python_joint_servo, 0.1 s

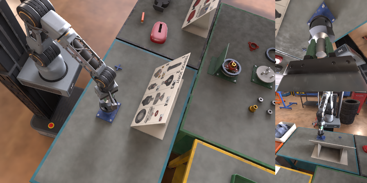R joints 17 9 121 0 50 25, 411 -108 195, 0 0 -100, -67 -75 0, 26. Torso joints 524. Base. Camera 582 -511 1150, -3 44 -90, 97 24 9
arm.servo_j([0.296, 0.159, 2.110, -0.004, 0.873, 0.435])
arm.gripper.move(0.026)
torso.move(0.524)
base.move(0.000, 0.000, 0.000)

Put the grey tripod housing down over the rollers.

arm.servo_j([0.295, 0.159, 2.116, -0.004, 0.867, 0.437])
arm.gripper.move(0.000)
